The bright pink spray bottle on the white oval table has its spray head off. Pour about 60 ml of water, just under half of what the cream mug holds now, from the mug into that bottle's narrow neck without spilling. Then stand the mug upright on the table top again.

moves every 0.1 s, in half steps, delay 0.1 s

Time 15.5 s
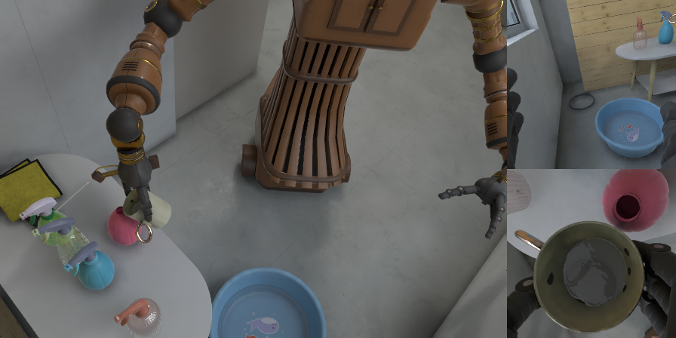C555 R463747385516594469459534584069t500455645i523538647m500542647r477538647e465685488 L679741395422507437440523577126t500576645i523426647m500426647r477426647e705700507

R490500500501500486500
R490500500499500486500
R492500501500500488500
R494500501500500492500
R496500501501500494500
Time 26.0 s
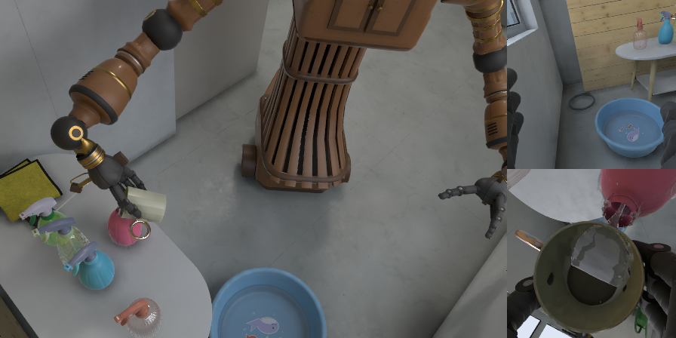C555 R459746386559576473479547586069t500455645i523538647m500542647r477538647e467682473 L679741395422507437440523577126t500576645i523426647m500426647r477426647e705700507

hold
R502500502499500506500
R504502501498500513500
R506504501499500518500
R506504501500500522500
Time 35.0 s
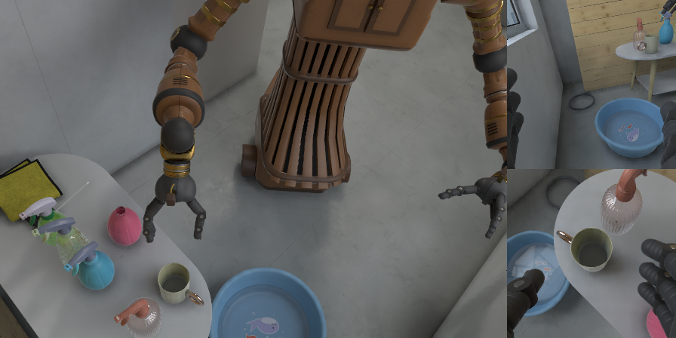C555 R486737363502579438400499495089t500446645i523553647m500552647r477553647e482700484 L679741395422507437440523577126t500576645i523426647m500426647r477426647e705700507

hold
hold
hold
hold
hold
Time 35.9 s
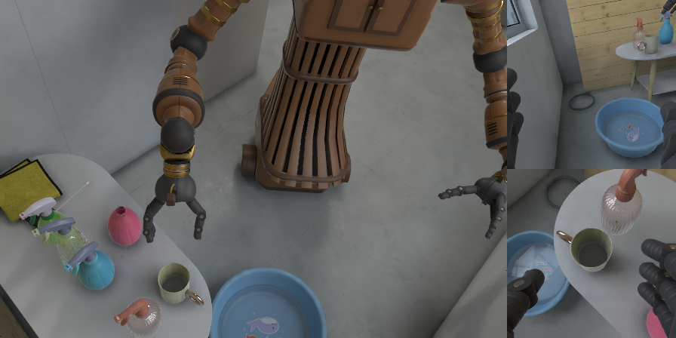C555 R486737363502579438400499495089t500446645i523553647m500552647r477553647e482700484 L679741395422507437440523577126t500576645i523426647m500426647r477426647e705700507

done
